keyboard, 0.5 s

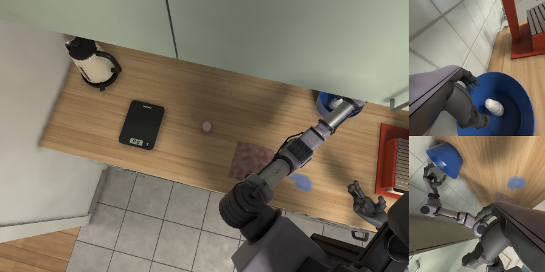R 572 935 31, -46 -71 53, -47 70 53, 80, tips 15 -1 124, 25 94 125, 5 94 125, -11 40 66, -27 38 59. L 615 1046 449, 0 100 0, -90 0 -44, 68, tips 15 -6 124, 24 -91 125, 5 -88 125, -11 -41 65, -27 -38 59. Base. Camera 2094, 0 97 24, 100 0 0

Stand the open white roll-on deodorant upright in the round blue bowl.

L> a43 r63 s43 z12 thumb 0 2 0 middle 0 -2 0
